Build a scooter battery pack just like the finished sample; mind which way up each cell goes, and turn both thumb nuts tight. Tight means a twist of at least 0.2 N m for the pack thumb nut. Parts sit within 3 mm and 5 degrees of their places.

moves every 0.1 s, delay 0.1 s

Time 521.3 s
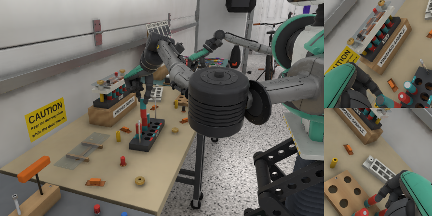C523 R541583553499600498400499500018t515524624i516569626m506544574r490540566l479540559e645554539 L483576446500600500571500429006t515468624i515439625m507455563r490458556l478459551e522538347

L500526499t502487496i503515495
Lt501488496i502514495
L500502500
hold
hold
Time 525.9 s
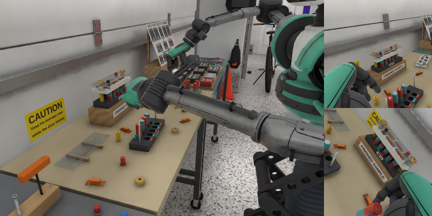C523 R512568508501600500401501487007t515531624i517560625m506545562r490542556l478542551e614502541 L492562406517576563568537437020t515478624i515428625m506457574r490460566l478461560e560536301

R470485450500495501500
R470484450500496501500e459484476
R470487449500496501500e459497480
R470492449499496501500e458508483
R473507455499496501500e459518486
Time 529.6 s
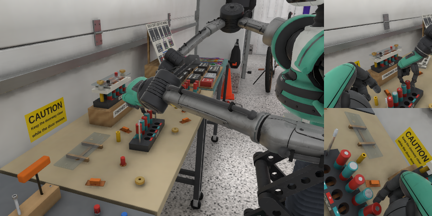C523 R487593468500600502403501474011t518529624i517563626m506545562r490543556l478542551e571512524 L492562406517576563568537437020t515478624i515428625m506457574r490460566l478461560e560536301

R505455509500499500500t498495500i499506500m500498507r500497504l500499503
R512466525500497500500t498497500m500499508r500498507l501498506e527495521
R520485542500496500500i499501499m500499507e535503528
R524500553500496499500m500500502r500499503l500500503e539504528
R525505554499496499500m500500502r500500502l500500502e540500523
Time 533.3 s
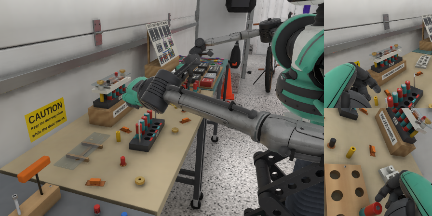C523 R528596557500600500414500450017t515524624i515570625m506543574r490540566l479540559e624527547 L492562406517576563568537437020t515478624i515428625m506457574r490460566l478461560e560535301

Rt500505500i500496500
Rt500504500i500496500
Rt500504500i500496500
Rt500504500i500496500
Rt500505499i500496499
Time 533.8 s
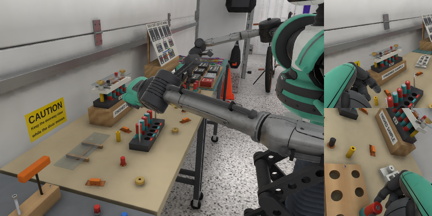C523 R528596557500600500414500450008t515531625i515564625m506543574r490540566l479540559e623527547 L492562406517576563568537437020t515478624i515428625m506457574r490460566l478461560e560535301

Rt501516495i502485495m500500498r500500498l500500498
R501498500t503526490i504476490m500500497r500500497
R501491500t503528488i505473488m500500497l501500497
R501481500t503528488i505472488m500500497r500500497
R500469500m500500497r500500497l501501498
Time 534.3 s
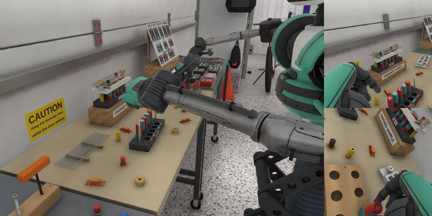C523 R528594557500600500414500450005t515534624i516563625m507543571r490540563l479540557e624527547 L492562406517576563568537437020t515478624i515428625m506457574r490460566l478461560e560535301

R500462499m500500497l500500498
R499462499m500500497r500500497l500500498
R500464500500500500500
R499457500t504527488m500500497r500501497l500501498
R500448499
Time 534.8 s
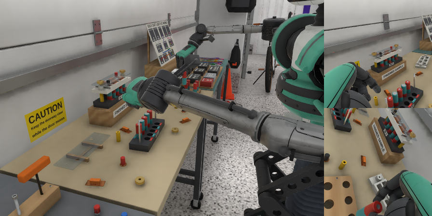C523 R528574557500600500414500450004t515534624i517563625m507543567r490540559l479540554e626525547 L492562406517576563568537437020t515478624i515428625m506457574r490460566l478461560e560535301

R500442494500503500500m500500497r500501498l500501498
R500444488500506500500
R500458476500512500500m500501498r499501499l500501498
R500475466500517499500
R500489461500520499500
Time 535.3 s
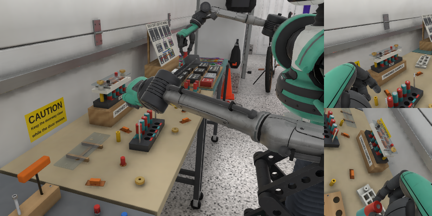C523 R528552550500600500408500460005t515534624i517563625m507544563r490541557l478542551e628522546 L492562406517576563568537437020t515478624i515428625m506457574r490460566l478461560e560535301

R500494461500521500500t505527488m500501499r500501499
R500497461499521500500
R500496462499520500500
R500497468499516500500
R500498476500512500500
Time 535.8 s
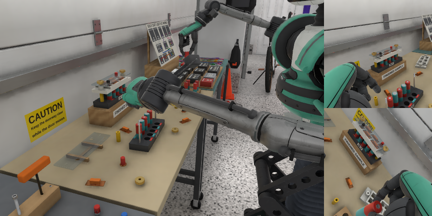C523 R528550531500600500400500494005t516534624i517563625m507545562r490542556l478542551e632525546 L492562406517576563568537437020t515478624i515428625m506457574r490460566l478461560e560535301

R500499487500507500500
hold
hold
hold
hold
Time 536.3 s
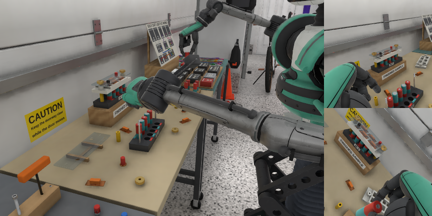C523 R528549527500600500400500502005t516534624i517563625m507545562r490542556l478542551e631524546 L492562406517576563568537437020t515478624i515428625m506457574r490460566l478461560e560535301

hold
Re501494499 Le500500499
hold
Rt505527488r500501500e503491498
Re504490498
Re504486497
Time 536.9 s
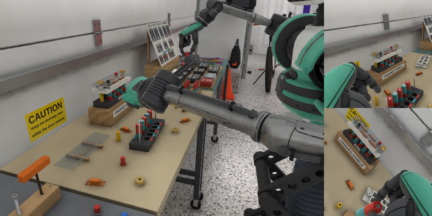C523 R528550527500600500400500502005t516534624i517563625m507545562r490542556l478542551e632522546 L492562406517576563568537437020t515478624i515428625m506457574r490460566l478461560e560535301

Re503483496
Re506479495
Re506474493
Re505468490
Re504474491
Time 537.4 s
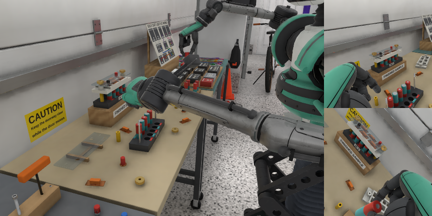C523 R527549527500600500400500502005t517534624i517563625m507545562r490543556l478542551e634512543 L492562406517576563568537437020t515478624i515428625m506457574r490460566l478461560e560536301

hold
hold
hold
hold
hold
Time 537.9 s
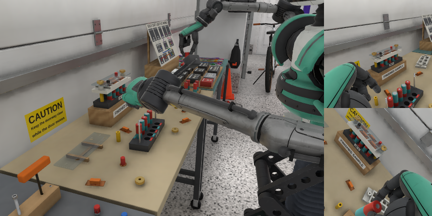C523 R527549527500600500400500502005t517534624i517563625m507545562r490543556l478542551e635506541 L492562406517576563568537437020t515478624i515428625m506457574r490460566l478461560e560536301

R498500494496499502500 L501499505504500499500
R496500488492498504500 L502497511509500498500
R493501482487498506500 L503496519514500496500
R492502478484497507500 L503494523518500495500
R490502475482496509500t503526489 L503495525520500494500
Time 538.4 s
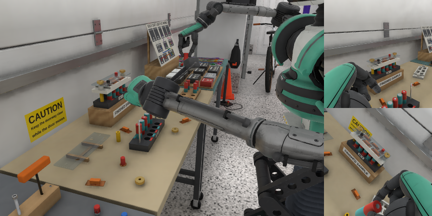C523 R525550521494599488400494500005t517534624i517563625m507545562r490543556l478542551e635510543 L493560412520566572569543442020t515478624i515428625m506457574r490460566l478461560e559537302

R490501474481496509500 L502494526520500495500
R490501474481496509500e498532505 L503494527520500495500e493538513
R490502474481496509500e498528503 L503494527520500495500e496549518
R489503473481496509500e497523502 L503496526521500494500e500556523
R489502473481496509500e496521501 L503495526521500494500e503559529
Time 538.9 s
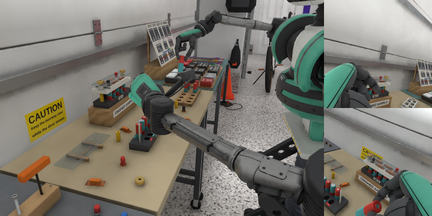C523 R520550507482588456402479498005t517534624i517563625m507545562r490543556l478542551e634526546 L495556426525536590573554458020t515478624i515428625m506457574r490460566l478461560e555552308

R489504474481497509500e494524501 L503496527520500494500e507561536
R488500474481497510500e491536500 L503495527519499495500e510559541
R489504475481496509500e490544497 L503496523516499496500e511548539
R490504474481496509500e488550494 L503497517512500496500e510535532
R490503474481496509500i504471487e487551489 L501497509507500498500e506519519
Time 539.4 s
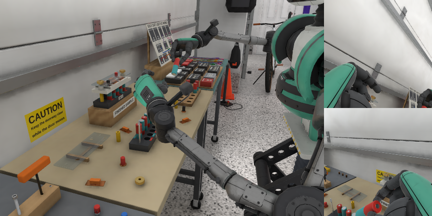C523 R514551493474566430407463501005t517534624i517563625m507545562r490543556l478542551e631541546 L496553438526504596578557476020t515478624i515428625m506457574r490460566l478461560e558580325

R490504473481497509500
R489503473481497509500
R489504472481496509500
R489504472481496509500 L501500500
R489504472481496509500t500526489
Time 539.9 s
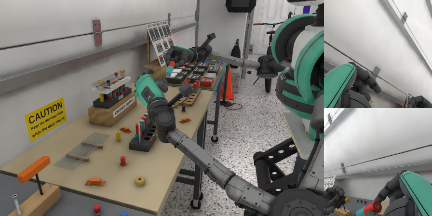C523 R509552478471535411413451509005t519534624i515563625m507545562r490543556l478542551e623567537 L496552440526500597579557479020t515478624i515428625m506457574r490460566l478461560e559585330

R489504472481497509500
R489503472482497509500
R491503477485497507500
R494502483489498505500
R497502491494499503500
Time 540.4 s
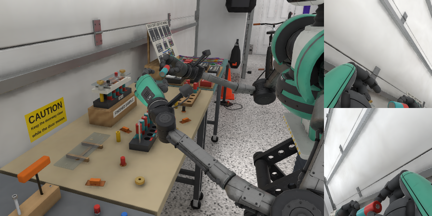C523 R503552465474504404420443520005t518534624i515563625m507545562r490543556l478542551e614590516 L496553440526500597579557479020t515478624i515428625m506457574r490460566l478461560e559585330

hold
hold
Rt499526489
R500499500
L501500503501500500500
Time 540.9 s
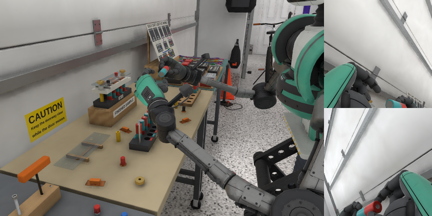C523 R503553464474500403421443521005t517534624i515563625m507545562r490543556l478542551e613593511 L496553440526500597579557479020t515478624i515428625m506457574r490460566l478461560e559585330

L503500508502499499500
L504500513503499499500e504512515
L505500517503499499500e506514520
L505500517e505513520
L505500515
